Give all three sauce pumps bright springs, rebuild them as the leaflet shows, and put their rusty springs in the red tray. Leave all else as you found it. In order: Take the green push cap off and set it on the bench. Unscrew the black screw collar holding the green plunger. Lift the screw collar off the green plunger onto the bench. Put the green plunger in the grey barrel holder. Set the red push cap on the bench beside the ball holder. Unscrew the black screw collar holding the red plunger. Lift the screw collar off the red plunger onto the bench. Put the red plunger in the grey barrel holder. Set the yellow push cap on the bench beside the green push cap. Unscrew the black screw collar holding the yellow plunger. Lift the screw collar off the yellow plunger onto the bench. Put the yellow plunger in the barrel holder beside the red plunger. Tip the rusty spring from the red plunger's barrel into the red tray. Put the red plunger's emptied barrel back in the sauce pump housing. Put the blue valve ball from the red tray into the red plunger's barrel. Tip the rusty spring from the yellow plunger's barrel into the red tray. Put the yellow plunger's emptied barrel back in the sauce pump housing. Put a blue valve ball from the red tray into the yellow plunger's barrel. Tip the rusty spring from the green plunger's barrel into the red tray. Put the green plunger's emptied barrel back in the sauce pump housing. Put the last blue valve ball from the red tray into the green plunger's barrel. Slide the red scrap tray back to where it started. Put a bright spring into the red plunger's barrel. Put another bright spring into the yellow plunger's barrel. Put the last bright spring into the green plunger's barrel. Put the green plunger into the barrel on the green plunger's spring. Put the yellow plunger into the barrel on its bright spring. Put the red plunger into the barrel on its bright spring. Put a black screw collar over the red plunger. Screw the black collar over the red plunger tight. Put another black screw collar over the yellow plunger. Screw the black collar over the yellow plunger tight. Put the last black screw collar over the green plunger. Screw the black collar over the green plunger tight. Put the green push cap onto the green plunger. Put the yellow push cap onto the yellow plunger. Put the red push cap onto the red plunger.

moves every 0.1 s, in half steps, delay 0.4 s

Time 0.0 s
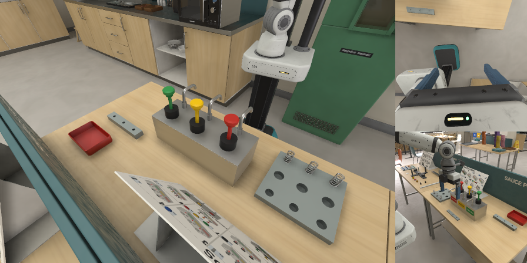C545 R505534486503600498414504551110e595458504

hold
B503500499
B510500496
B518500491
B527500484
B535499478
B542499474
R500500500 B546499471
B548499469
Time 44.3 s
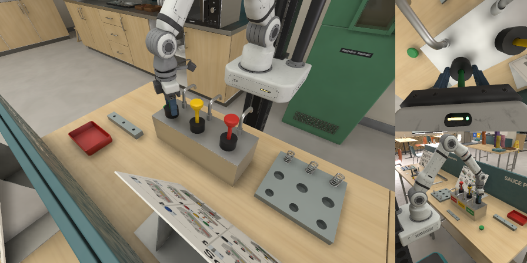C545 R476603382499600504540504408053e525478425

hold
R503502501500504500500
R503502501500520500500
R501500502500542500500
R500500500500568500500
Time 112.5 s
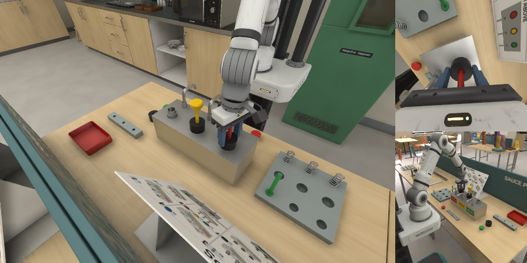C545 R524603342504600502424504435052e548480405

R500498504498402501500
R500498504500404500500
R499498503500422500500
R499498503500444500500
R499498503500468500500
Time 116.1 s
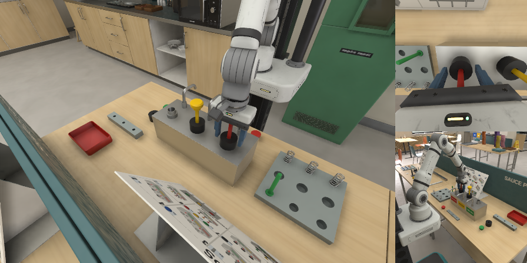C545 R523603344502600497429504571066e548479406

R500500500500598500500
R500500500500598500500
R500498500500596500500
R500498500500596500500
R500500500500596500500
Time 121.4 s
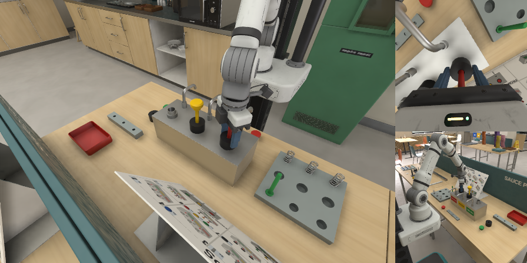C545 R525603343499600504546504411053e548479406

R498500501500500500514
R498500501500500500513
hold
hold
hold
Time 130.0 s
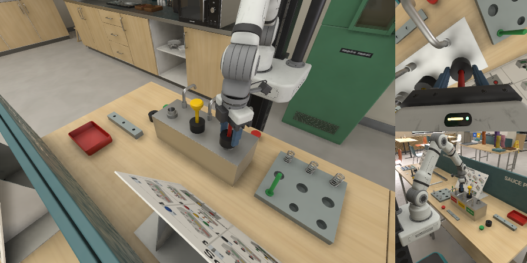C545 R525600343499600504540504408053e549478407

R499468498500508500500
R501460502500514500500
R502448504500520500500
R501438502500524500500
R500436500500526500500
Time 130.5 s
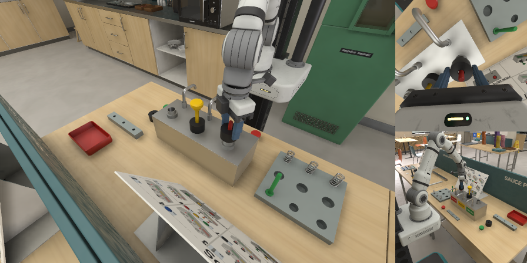C545 R525593343499600504534504406053e550475411

R501440502500526500500
R506444504500528500500
R520454508502528499500
R534466514502528499500
R554482523500532500500
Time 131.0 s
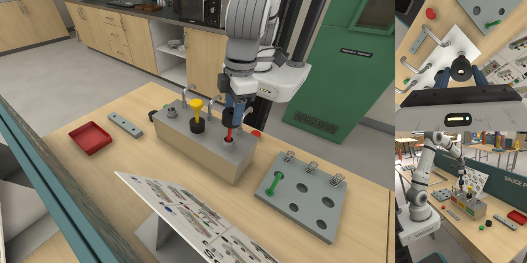C545 R525577344500600503512503401053e553470418

R570492533500536500500
R582496540500538500500
R583498542500536500500
R583500542502536499500
R581500542502538499500
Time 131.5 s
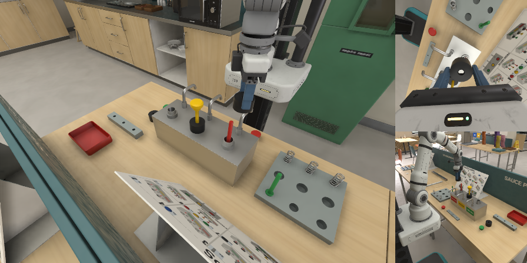C545 R534570347501600504486504401053e558466425

R581498542499538498500
R579500542499536498500
R572508538502536499500
R564520531502536499500
R554536523499536498500
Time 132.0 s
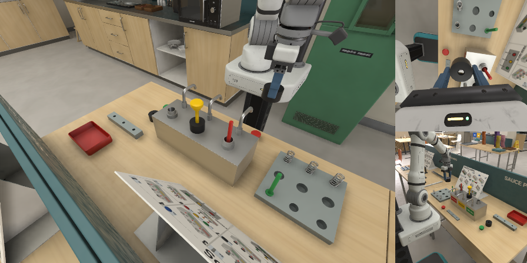C545 R556570359501600503452504412053e567462436

R543550519499534498500
R529564513502532499500
R517576507502532499500
R509588505500532500500
R504596503498530501500
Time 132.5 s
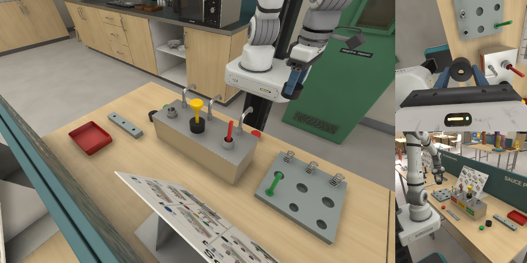C545 R573575367503600502426503433053e571460442

R501596502497530499500
R498594501499530498500
R498596501500530500500
R501600497500530500500
R501594497500528500500
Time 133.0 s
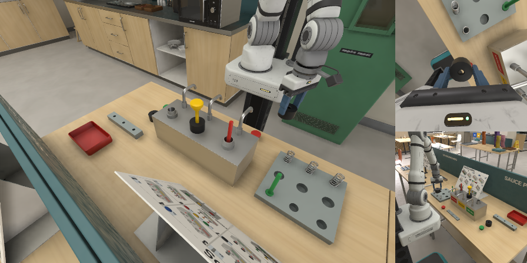C545 R577598369503600502409504458053e573464427

R497580499500524500500
R498556501498516501500
R499538503498510501500
R501524502
R500520500
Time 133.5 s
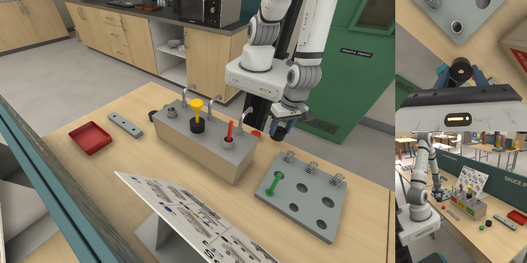C545 R576627369504600501401504486053e575480401

R500518500
R500514500
R500508500
hold
hold
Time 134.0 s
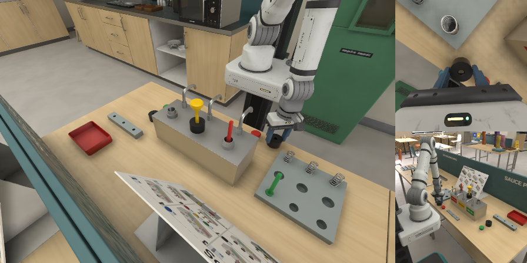C545 R576634369504600500400504491053e575486394

hold
R501500502500502500515
hold
hold
hold
hold
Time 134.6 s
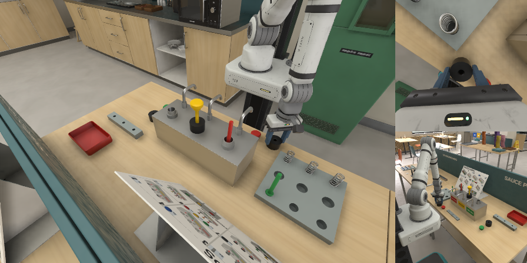C545 R576635369504600500400504491053e575487393

hold
hold
hold
hold
hold
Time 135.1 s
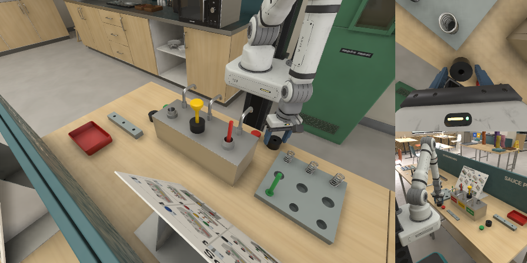C545 R576636369504600500400504492068e575487393

R500480500
R500460500500500500468
R498442501500502500500
R498430501500506500500
R498418501500514500500
R500410500500520500500
R500404500500520500500
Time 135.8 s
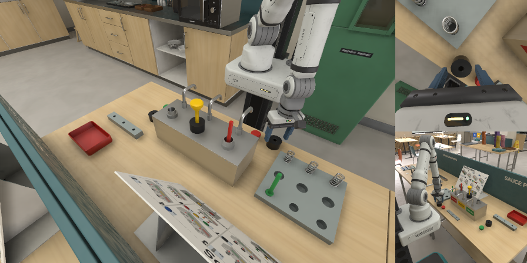C545 R576628369504600500400504492058e575481400

R500402500500520500500
R500404500502522499500
R500406500502522499500
R495412498500520500500
R487418495500520500500
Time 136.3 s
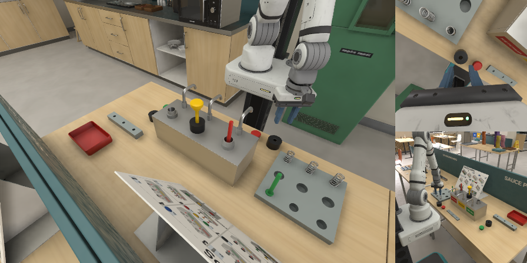C545 R576603369504600499400504508036e574467421

R474432488502520499500
R462446481502520499500
R446462473500520500500
R435474467501518502500
R426488463501518502500
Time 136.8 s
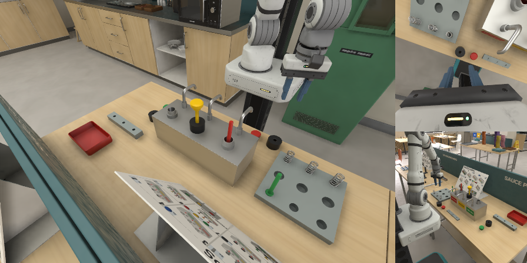C545 R573580368504600498404504528036e572461439

R419498458500518500500
R413500458500518500500
R411500459498518501500
R414502458499520503500
R415502455501520502500
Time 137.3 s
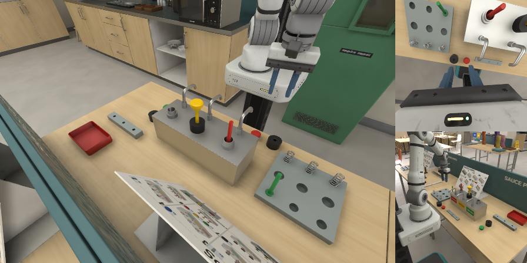C545 R555574359504600498411504545036e567462435

R419504458500518500500
R426508463498516501500
R447520475499510503500
R471534486501506502500
R490548494
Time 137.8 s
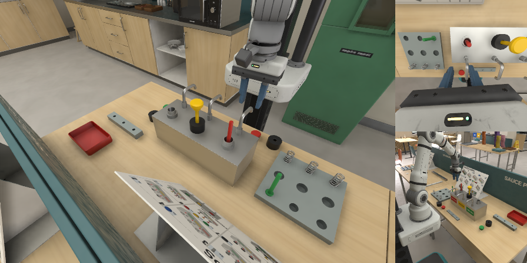C545 R533574349504600498419504558036e559466425

R499554498
R501550502498500501500
R501542502
R498532501
R500526500
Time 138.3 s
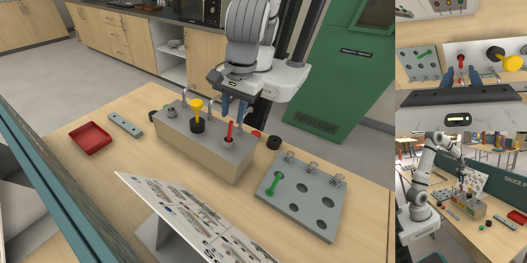C545 R523583344503600498423504564036e552472416

R500514500
hold
hold
R500500500
R499500498500500500464
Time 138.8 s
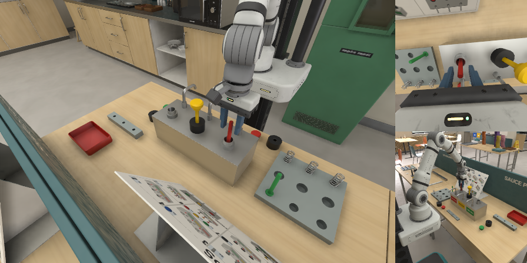C545 R523593344503600497423504564036e550475411

hold
hold
R500500500
hold
hold
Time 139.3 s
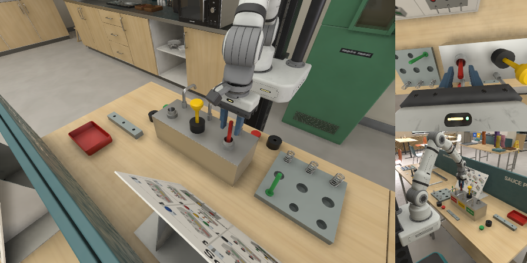C545 R523593344503600497423504564032e550475411

R500496500
R499482498
R499468498
R499458498
R500456500
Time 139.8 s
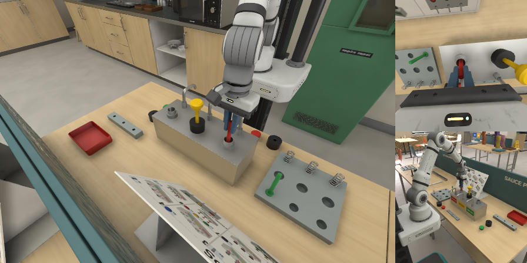C545 R523593343503600497423504564011e550475411

R500454500
R501450497
R501442497
R508438494
R531456476
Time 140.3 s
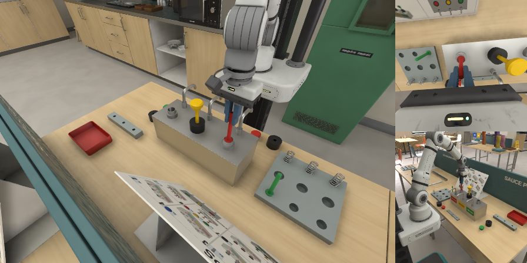C545 R523582343503600497423504564011e552472416

R557480456
R572500442
R576508438
R577510440
R578508437
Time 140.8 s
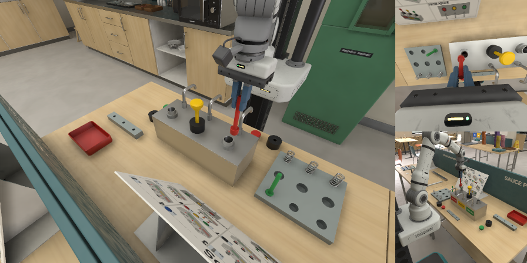C545 R530570338502600497423504564011e556470417

R580506436
R580506436
R576506438
R575508436
R575508436
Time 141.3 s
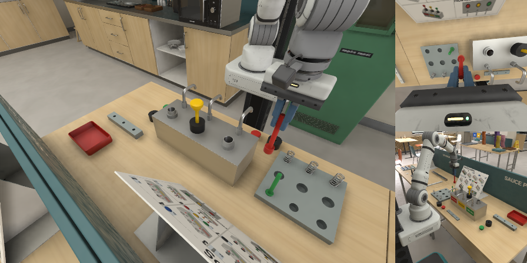C545 R549572323502600498423503564011e562475408

R575508436
R572512438
R567520442
R555536453
R539552465
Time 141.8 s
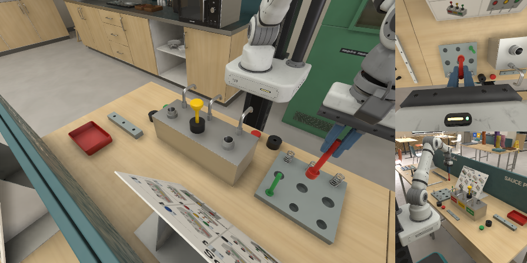C545 R571574303502600498423503564011e572488392

R520572481
R510588493
R504596498
R503590501
R501570502
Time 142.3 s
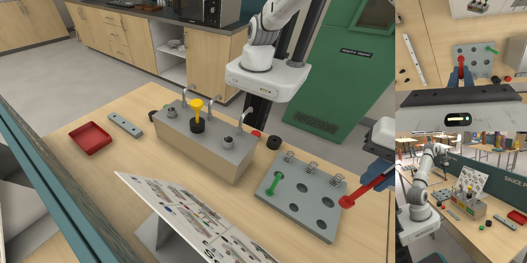C545 R584586292502600498423503564011e578501381

R501550502
R501534502
R501526502
R500514500
hold
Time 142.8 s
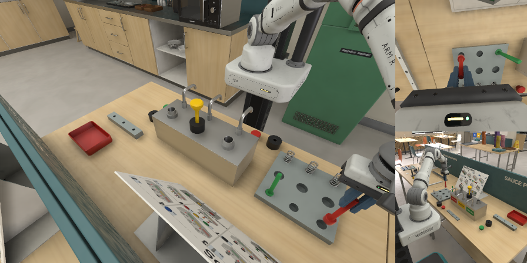C545 R585606292503600497423504564011e579508377

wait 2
R498502501
R496504502
R498506501
R500506500
R500508500
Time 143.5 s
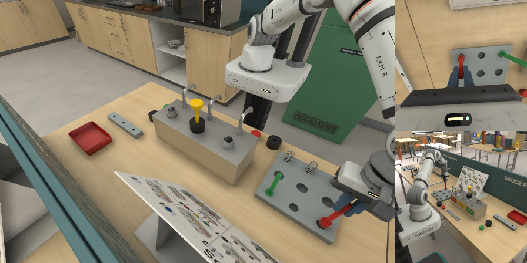C545 R585611292503600497423504564011e579511375

R499508498
R500508500
R500508500
R500506500
hold
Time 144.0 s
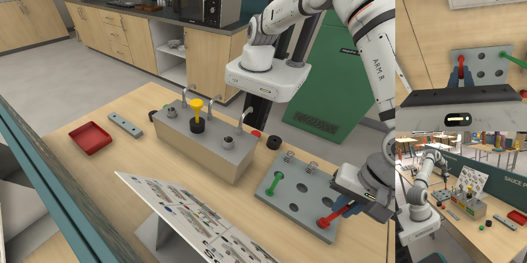C545 R585613292503600497423504564011e578512375

hold
R499504498
R499510498
R497512499
R497510499
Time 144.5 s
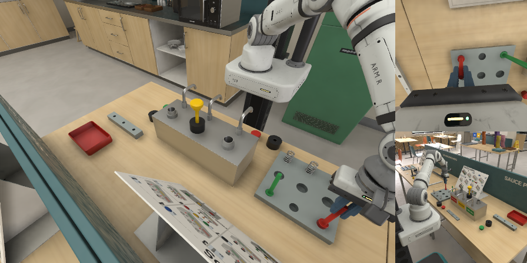C545 R585615292503600497423504564011e579513374

hold
hold
hold
R500500500498500501525
hold
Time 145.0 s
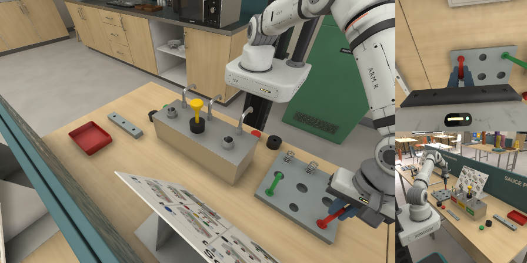C545 R585617292503600498423504564011e578514374

hold
R500500500
hold
hold
hold
hold
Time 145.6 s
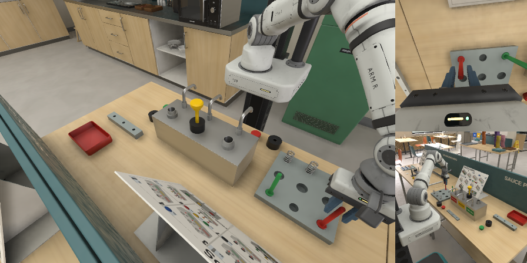C545 R584617292503600497423504564036e578514374

R500480500
R500460500
R499438503
R496428506500500500528
R489428510
R481436516
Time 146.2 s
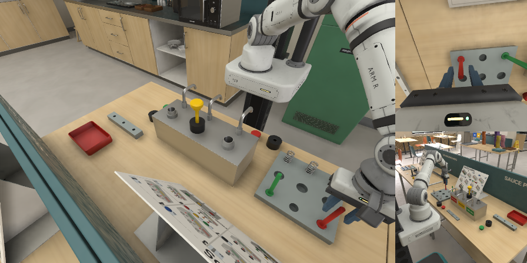C545 R584614292503600497423504564036e578512375

R467444528
R452452542
R437460553
R431466559
R427468560
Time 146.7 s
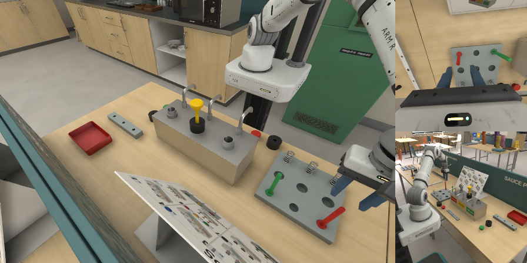C545 R582598294503600497423504564047e577503380

R427468560
R429466560
R430464561
R429464560
R426466559
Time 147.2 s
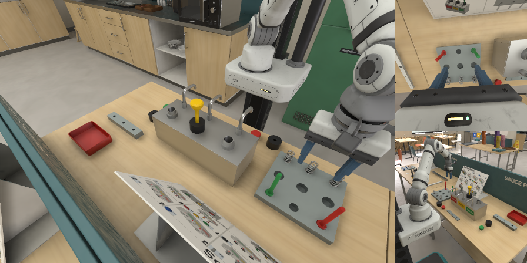C545 R564587309503600497423505564064e567485395

R425468557
R429468560
R430470561
R428474562
R425480561
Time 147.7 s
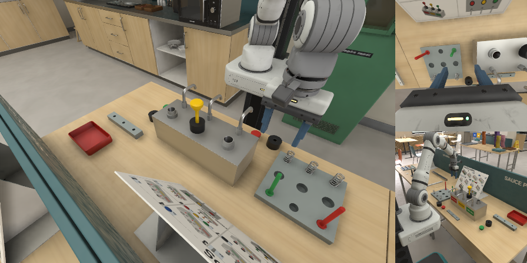C545 R544577326503600497423505564064e559475409

R424484562
R424488562
R425492561
R425498561
R427504560
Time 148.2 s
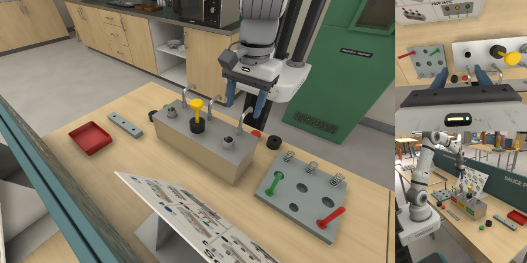C545 R526571341503600497423505564064e555470419

R438510551
R454518538
R474532524
R489542510
R496546502
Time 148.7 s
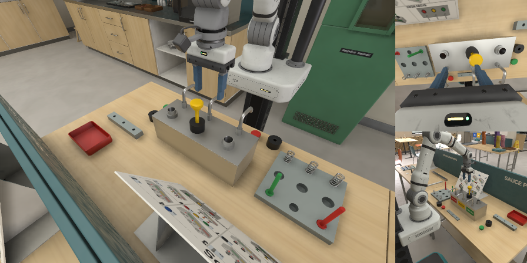C545 R506570357503600497423505564064e549467428

R499544498
R499536498
R500528500
R501516502
hold
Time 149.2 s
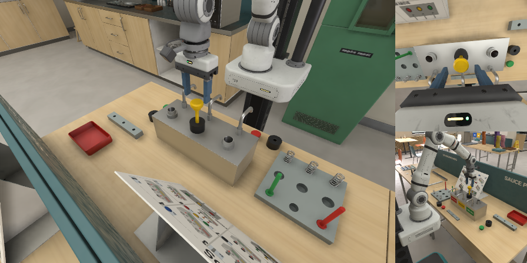C545 R499580363503600497423504564064e544469426

hold
R500498500500500500460
R500498500500500500460
R500500500500500500460
R500500500500500500460
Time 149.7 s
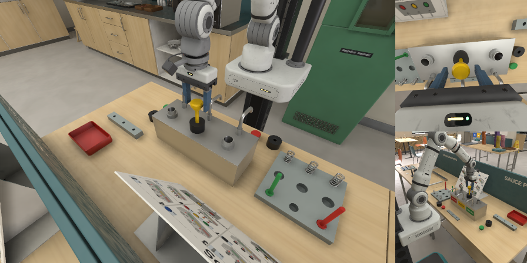C545 R499585363503600497423504564064e543470424

R500500500500500500460
R500500500500500500460
R500500500500500500490
R500500500500500500490
R500500500500500500490
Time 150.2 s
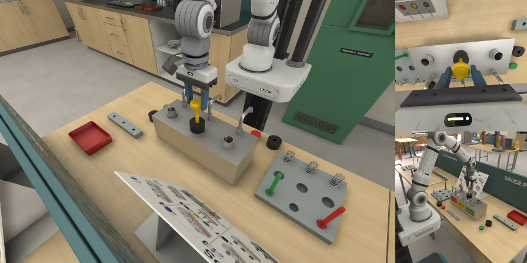C545 R499585363503600497423504564042e543470424

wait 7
R500488500
R500476500
R501472502
R501474502
R500480500
R500484500
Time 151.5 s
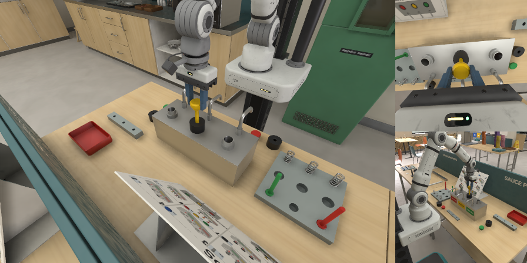C545 R499584363503600497423504564040e543470425

R500486500
R500486500
R500486500
R500486500
R501486502
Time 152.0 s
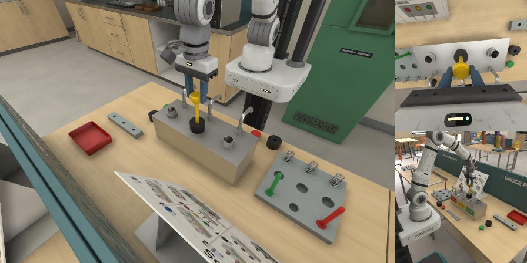C545 R499578363503600497423504564040e545468427

R500488500
R499488498
R500490500
R500492500
R500496500
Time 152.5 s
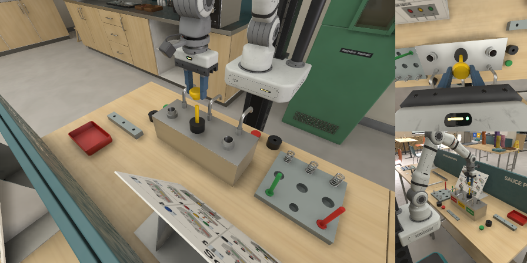C545 R499574363503600497423504564040e546467428

hold
hold
R496498520
R490498543
R484498568
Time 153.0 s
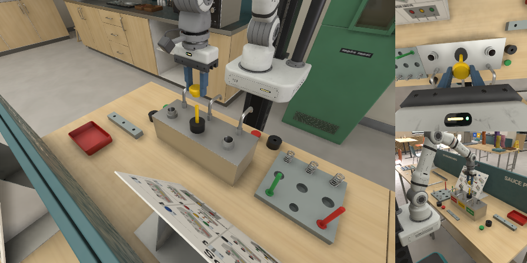C545 R499573363503600497423504564040e546467429

R482500585
R482500594
R482500598
R480500599
R480500599
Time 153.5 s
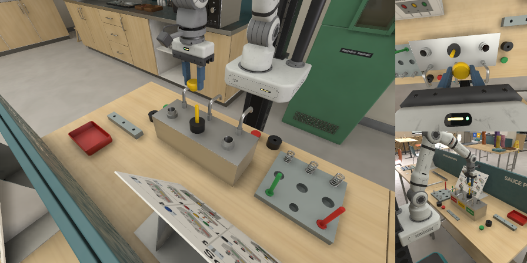C545 R496572376503600497423505564040e548464437

R481500601
R481500601
R477500598
R478502596
R480508590
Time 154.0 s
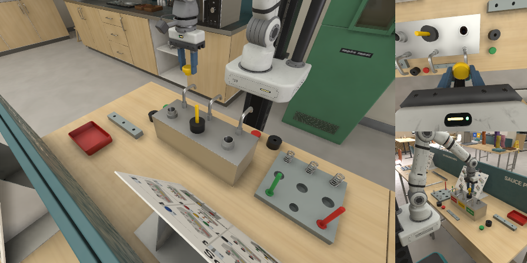C545 R491573400503600496423505564040e551461447

R481518583
R483532569
R486544554
R489560537
R495576525
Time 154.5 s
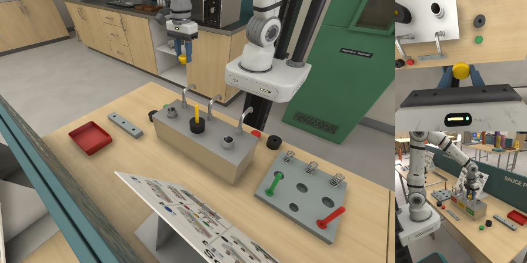C545 R485575428503600496423505564040e554459457

R497586513
R499592503
R500596500
R500598500
R500600500
